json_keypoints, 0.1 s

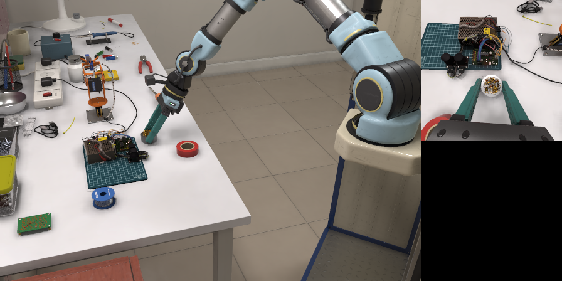R 186 -748 21, 35 -40 -85, -76 -65 0, 45. Camera 1126 -53 685, -76 -40 -51, -47 89 0
{"arm": {"points": [144.6, -699.6, 122.3, 211.1, -726.5, 20.6, 161.4, -769.0, 20.4]}}

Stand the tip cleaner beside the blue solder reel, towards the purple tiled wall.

{"arm": {"points": [144.4, -699.3, 126.8, 207.1, -729.5, 25.2, 164.9, -765.6, 25.0]}}
